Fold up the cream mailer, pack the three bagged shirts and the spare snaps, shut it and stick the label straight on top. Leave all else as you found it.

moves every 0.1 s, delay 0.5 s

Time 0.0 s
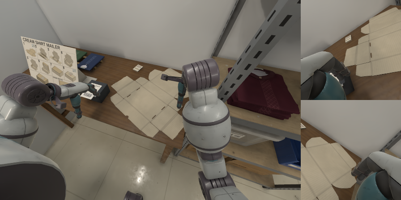C553 R539611346500600500532500595119t521487652i530630654m506630655e566642254 L422622337500600500468500405119t521513652i530370654m506370654e361619226

hold
R500497500e496498500 L500497500e497495500
R500489501e490492499 L500490501e493486500
R500479501501500500500e487483498 L500481502501500500500e491476501
R500472501e486477497 L500474501e491471501
R500467500501500499500e486473499 L501469500501500499500e491469503
R501469500501500499500e488472498 L501470500e493471503
R500474500e491474495 L500474501e496474502
R500479500e493475492 L500478500500500500500e497477500
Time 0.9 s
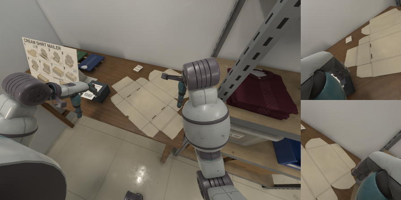C553 R540610348500600501532499595119t521487652i530630654m506630655e563643256 L422621340500600501468501405119t521513652i530370654m506370654e360619228

R500477500e493474492 L500478500e497477500
R500478500e493474491 L500478500e497477500
R500478500e491474490 L500478500e496477501
R499483499e490475488 L500481499e496478501
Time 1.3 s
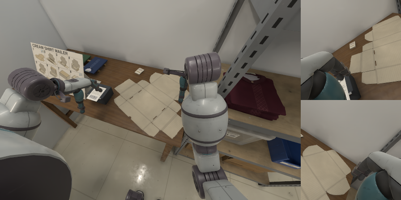C553 R542609353500600502532498595119t521487652i530630654m506630655e560642260 L424621345501600502468502405119t521513652i530370654m506370654e359617234

R499489499499500500500e490478484 L499488498499500501500e496480499
R500500498e490486483 L499497498498500501500e496484497
R500506498499500501500e492495488 L499502498e496491498
R500508499e495502495 L500504499
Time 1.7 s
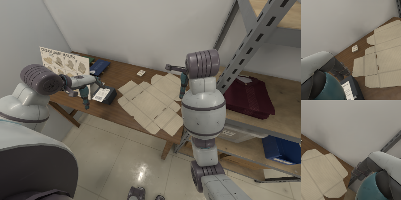C553 R545611362501600502532498595119t521487652i530630654m506630655e560644266 L428623354501600502468502405119t521513652i530370654m506370654e360621244

R500500501500500500500
hold
hold
B498502500
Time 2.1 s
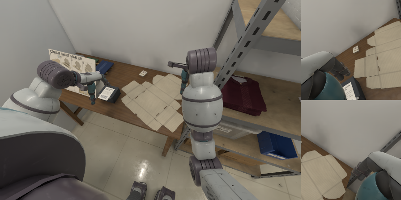C553 R548617369500600500532500595119t521487652i530630654m506630655e558644268 L430628361500600500468500405119t521513652i530370654m506370654e362620251

B493507500
B485514500
R497498499 B476521500
B469527500
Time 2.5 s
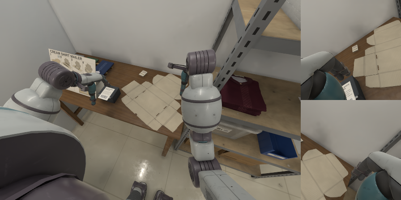C553 R547617369500600500532500595119t521487652i530630654m506630655e558644267 L430628360500600500468500405119t521513652i530370654m506370654e361620250

B464532500
B462535500
B462535500
B463534500
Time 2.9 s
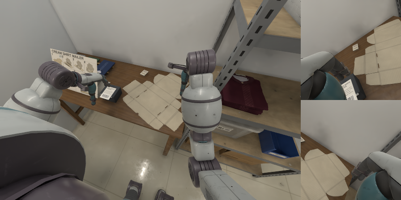C553 R547618369499600500532501595119t521487652i530630654m506630655e559644267 L429628360500600500468500405119t521513652i530370654m506370654e362620251

B466531500
B471526500
B478520500
B486513500
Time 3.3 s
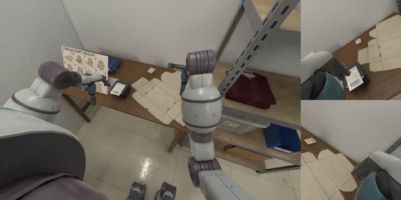C553 R547617369500600500532500595119t521487652i530630654m506630655e558644267 L430628360500600500468500405119t521513652i530370654m506370654e361620251

B494506500
L503500502
hold
hold
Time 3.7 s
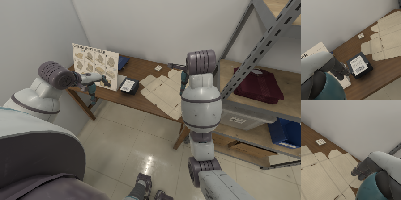C553 R548617369500600500532500595119t521487652i530630654m506630655e560644268 L430628361501600500468501405119t521513652i530370654m506370654e363620252

hold
hold
hold
hold
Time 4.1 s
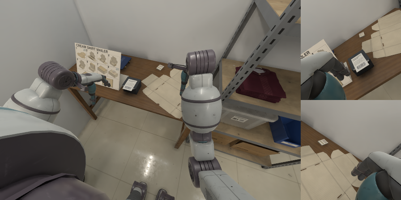C553 R547617369500600500532500595119t521487652i530630654m506630655e557644267 L429628360500600500468500405119t521513652i530370654m506370654e361620250

hold
hold
hold
Lt500501500i500498499
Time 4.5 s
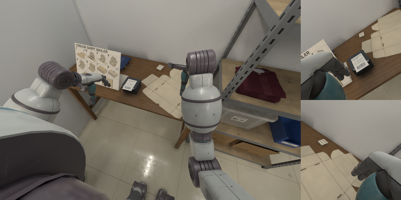C553 R547617369500600500532500595119t521487652i530630654m506630655e558644267 L430628360500600500468500405119t521513652i530370654m506370654e361620250

Lt500509496i500489495m500494497
Lt498518491i500480488m500486491
Lt501524484i500476482m500475483
R500500500 Lt501521484i500480483m500476481
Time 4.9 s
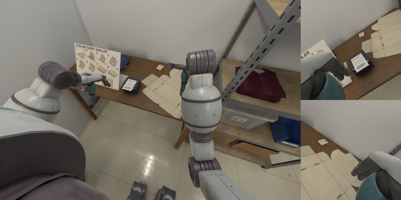C553 R547617369500600500532500595119t521487652i530630654m506630655e558644267 L430628360500600500468500405119t521513652i530370654m506370654e361620250

Lt498513488i500491491m500486487
Lt499506492i500495494m500494493
Lt500502496
hold
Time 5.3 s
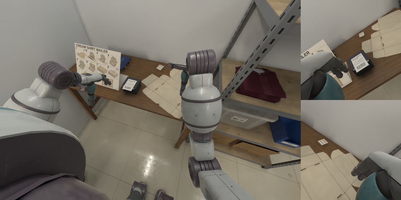C553 R547617369500600500532500595119t521487652i530630654m506630655e558644267 L430628360500600500468500405119t521531643i530352642m506355645e361620250

hold
Rt500499500i500502500
Rt500491496i500511495m500506497
Rt498482490i500519489m500516490
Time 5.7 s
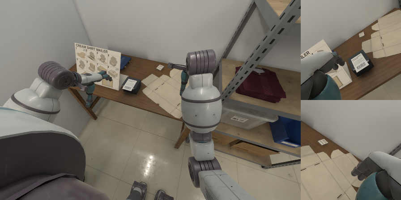C553 R547617369500600500532500595119t521487652i530630654m506630655e558644267 L430628360500600500468500405119t521544630i530340630m506340631e361620250

Rt500475484i500524483m500519486
Rt501478483i500518484m500518485
Rt500488489i500513487m500516486
Rt500496495
Rt500498497i500503496
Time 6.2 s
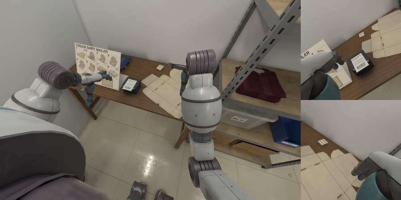C553 R547617369500600500532500595119t521482650i530634652m506634653e558644267 L430628360500600500468500405119t521544630i530340630m506340631e361620250

hold
hold
R501502500 L502501502t501500501i500501501m500500501
R505509502499501499500t500504503i500496504m500496504e513500498 L514505514500503501500t501496503i500504504m500504504
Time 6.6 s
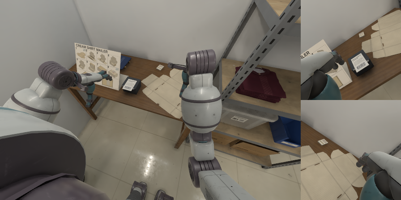C553 R547617369500600500532500595119t521457632i530659632m506659633e558644267 L430628360500600500468500405119t521544630i530340630m506340631e361620250

R509517504498503499500t500507507i500493507m500493507e527499496 L528510527500505503500t500493507i500507507m500507507
R512522507497504498500t500510509i500490509m500490509e533497496 L536513535500506504500t500490509i500510509m500510509
R513523508497504499500t500511508i500490509m500489509e532496496 L539514535501506503500t500489509i500511509m500510509
R512523506497503499500t500511508i500489509m500489509e531496496 L538513533501507503500t500489508i500511509m500511509
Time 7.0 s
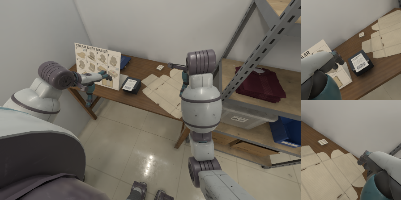C553 R547617369500600500532500595119t521455630i530659630m506660631e558644267 L430628361500600500468500405119t521544630i530340630m506340631e361620251

R510522503498503499500t500509506i500489509m500489509e530495496 L537513532501507503500t500492505i500511508m500511508
R510521504498504499500i500489508m500489508e529494497 L536512533501507502500t500495503i500511508m500511508
R510522506498504499500t500503502i500489507m500489507e528492499 L538514534501506502500t500497502i500511507m500511507e532512538
R511523507497503499500t500502501i500489505m500489504e527492499 L538514534501506503500t500498501i500511506m500511505e535512536
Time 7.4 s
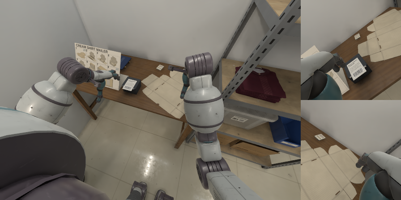C553 R551625371503600496537503593119t521465639i530649640m506650641e569643266 L442633373495600500461498408119t521534640i530351640m506350641e364619269

R511523506497503499500t500504502i500488504m500489502e524492499 L538514534501507503500t500496502i500511504m500511502
R511521505498504499500t500507503i500489502m500489501e516495499 L537513534501507502500t500494503i500511502m500511501
R510523504498504499500t500509505i500492501m500490501e506499497 L537514534501507502500t500491505i500510501m500511500
R511522505498504499500t500510505i500492500m500490500 L537514533502506503500t500490505i500509500m500511500
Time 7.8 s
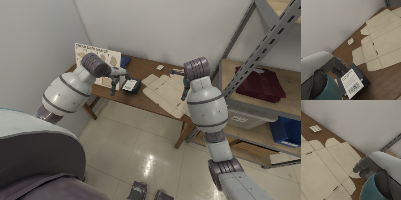C553 R556635373505600492542505590119t521476646i530635652m506634653e582640265 L459639388490600501451496413119t521524646i530366652m506366653e374622287

R511520506498503498500t500510504i500491500m500490500 L537513533502506503500t500489504i500509500m500510500
R511523505497503498500t500511502i500490500m500490500 L537515532501507503500t500489502i500510500m500510500
R511523505497503498500t500510501i500490500m500495500 L537516532501507502500t500491501i500510500m500505500
R510522505498504499500t500509500i500495500m500495500 L538515533501507502500t500491500i500504500m500505500
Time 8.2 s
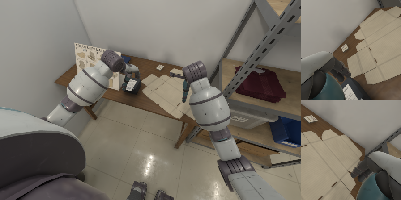C553 R560644375506599488547508588119t521482650i530621655m506622654e588638265 L472644400487599502444494417119t521518650i530379655m506379654e388625302

R509522505498504499500t500509500i500496500m500495500 L538515533501506503500t500491500i500503500m500504501
R508523504497504498500t500510500 L538514534502506503500t500490500
R507524504497503498500t500506500i501500500m499500500 L537516533502507503500t500494500i500499500m500501500
R506525504498503498500t500505500i500494500m500497500 L535522530501507502500t500495500i500506500m500504499
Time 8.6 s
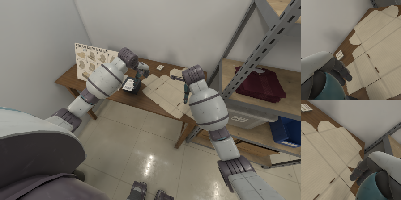C553 R565653377508598483551510585093t521496654i530609655m506610654e588638264 L487650414482598504437492423093t521504654i530392655m506391654e404625314

R505525504498503498500t500499500i500499500m500499500 L532529526501507502500t500501500i500501500m500501500
R503525504498504498500t500501500 L524539518501507503500t500499500
R502523503498504498500t500502500i500501500m500499500e497500503 L515543510502506503500t500498500i500500499
R501514502t501513500i500492500m500496500e499500502 L506531503502504501500t501487499i500508499m500504499
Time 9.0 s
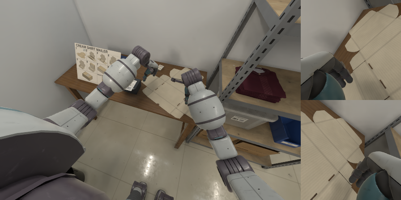C553 R568662379509597479556513582079t521507654i530606655m506606654e586639265 L501656428478597506431489428079t521493654i530394655m506394655e420623325

Rt500499500i500501500m500501500e501500500 L502513500t500501500i500499500m500499500
R499498500t500499500m500502500 Lt500501500
hold
R500502499t500500499
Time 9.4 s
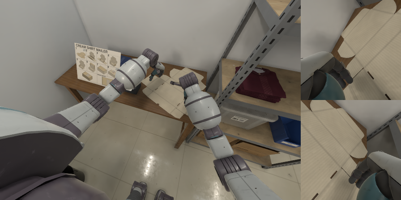C553 R570672380510596475560514578076t521508654i530604655m506604654e584639266 L511670436474596508425485435076t521492654i530396655m506395655e432622330

hold
R501500501
L501500501
hold
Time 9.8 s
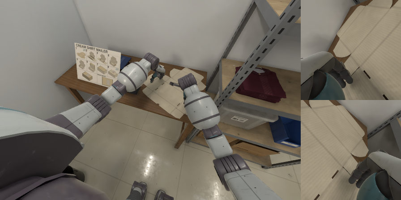C553 R570673380511596475561514578074t522511654i530605655m506605654e584639266 L512673437474596510424486436074t521489654i530396655m506395655e433623330

hold
hold
R500510499 L499510498
R500519498 L499519497
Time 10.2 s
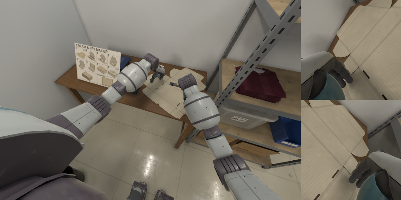C553 R570674380511596475561514578074t522511653i530605655m506605654e584639266 L512673437475596510424487436074t521489654i530395655m506395655e433623329

R499521497 L499522497
R500513499 L500514500
R500507498 L501507500
R501507495499501500500 L503507497499501501500
R504506490499502501500 L506507495499502501500i501498500
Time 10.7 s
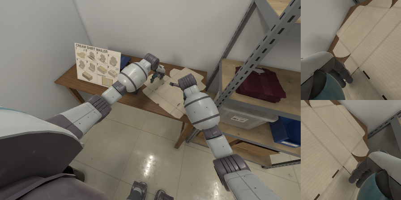C553 R570678380511596474561514578074t522511653i530605655m506605654e584640265 L512677436474596510424486436074t521489654i530395655m506395655e434624328

R507507485498502501500 L510506491499502501500
R509507480498503501500 L513505486499503501500
R510506477 L515505481i503497501
R512506475i499496500 L514504478498502502500i504497501
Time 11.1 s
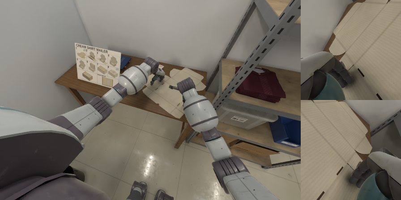C553 R570680380511596476561512578074t522511653i530605654m506605654e584641264 L512680437475596511424488436073t521489654i529396654m506395655e434624328

R514506474 L512504474i504497501
R513506474496500501500i500496500e515502479 L509504471498499502500i505498501
R512505476496498501500i501497501 L506504470498498502500
R508505484 L504504479
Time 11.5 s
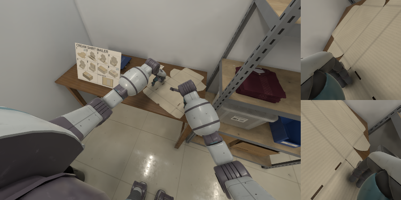C553 R573680373511597478563511577075t522511653i530608654m506605654e586643257 L517680432476596512422489438073t522489654i528396654m506395655e434626326

R504505493 Li504502500
R501506499497500501500 Li504503500
R501506500 Li504504500
hold
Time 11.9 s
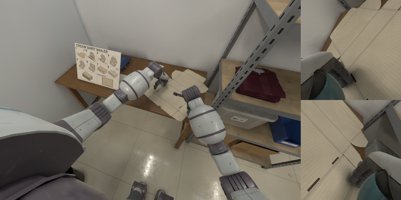C553 R577680364511597477563511577074t522511653i529605654m506605654e592644248 L520680422476596512423489437075t522489654i529392655m506395655e432631321

R501504499i502500501 L501503499
R506496500498500503500 L500495506498500501500i502504500
R513487503499500504500i502501500 L499486517
R523486508501500504500i501501500 L498485531i500503500
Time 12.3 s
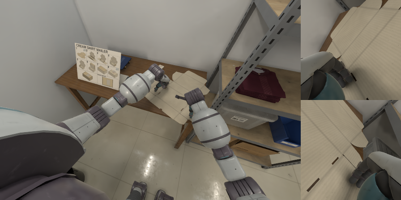C553 R578680362512597477562511578073t522511653i529603655m506605654e593645246 L520680419475596512424488436075t522489654i530393655m506395655e432631320

R529490511502500504500i500501499 L498491539i498499500
R531501510502500504500i499501499 L496502539
R532503510502500504500i499501500 L495504539500499500500i498498500
R528508508503500503500 L494508536i499499500
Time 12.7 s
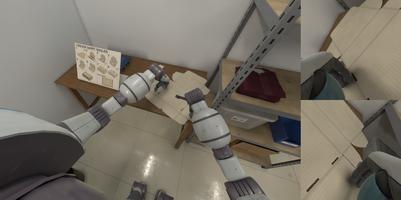C553 R580678361509597476561513578073t522511653i531603655m506605654e594644245 L520678421475596510424487436073t522489654i533396655m506395655e432630321

R521516505503500503500 L495516528
R508518501 L497517512
R498512500 L498512499
R491506496 L498507489
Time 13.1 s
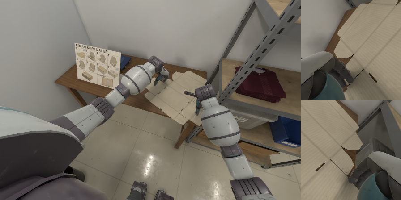C553 R591675365505598479561514578073t522511653i530605654m506605654e599642246 L518675435474596509424486436074t522489654i531396655m506395655e439622331

R489505492 L497505485
R488504488 L499503482
R490504485499501501500i500498500 L501503480
R496504484499500501500i500497499e504502487 L502503479
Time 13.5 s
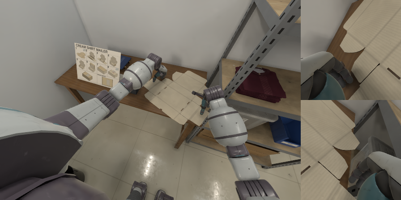C553 R597680368501598481560514579074t522511653i530605655m506605654e600642244 L517679445474596509425486436074t522489654i530395655m506395655e443620333

R503504483 L502503479
R506504483498497500500i501496500 L499504476499498501500i501501500
R506503483498496501500 L496504472499496501500
R505503484498494501500 L492504466499493501500
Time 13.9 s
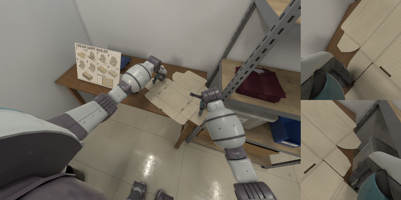C553 R593681364502599483561513578075t522511653i530607655m506605654e599643241 L517680438475596510425487435074t522489654i529395655m506395655e439624329

R505503485498492500500 L489504464499493501500
L492504475498495501500i502502500
R501503496499498501500i500500501 L497503489498498501500
Ri500501501 Li502503500
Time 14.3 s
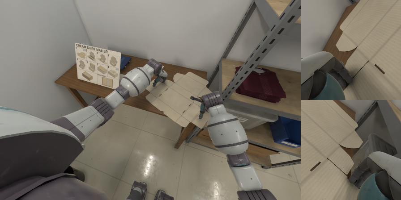C553 R595681358502599483558513580073t522511653i530604654m506605654e602643235 L516680429475596510427488433074t522489654i529394655m506395655e434628324

hold
Ri500502500
R499503498499498500500i501503500 L498504495499499501500
R500503496499494500500i501504500 L491504480499495501500
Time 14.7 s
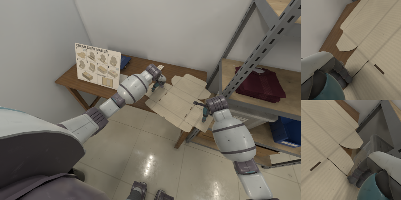C553 R597681355504598483552513584073t522511653i530603654m506605654e606642231 L513680419474596508432488428074t522489654i529394654m506395655e429633317

R502503493499490500500 L483504464499491501500
R502503492499488501500 L479504454498489501500i502503501
R500503493499487501500 L479503453498488501500
R499503495499488501500 L481503457498489501500
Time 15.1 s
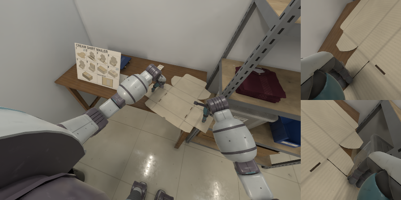C553 R597681354503598483552513584072t522511653i529603655m506605654e606642230 L513680419474596508432488428074t522489654i530395654m506395655e429633317

R498503497498489501500 L483503462498490501500i502502500
R497503498498490501500i501499500 L485503468498491502500
R496503499499491501500i502498500 L488503473498492502500
R497503499499494501500i502498500 L491503481498494502500
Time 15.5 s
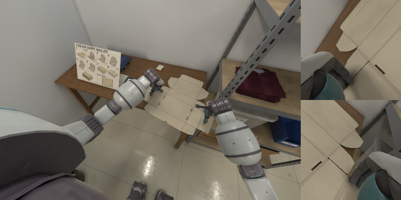C553 R598681352506598484538513591075t522511653i529607655m506605654e611640226 L506680403474596504444488418074t522489654i530395655m506395655e420639305

R498501500499496501500i502497500 L495501488
R501490503 L500490498498499501500i500502500e500497506
R499480505499499502500t500503500i501499500m500498500 L503480505498499500500t500499500i499500500m500502500
R486478504501498508500t500506500i499501500m500495500 L503477510494496497500i499500500m500501500
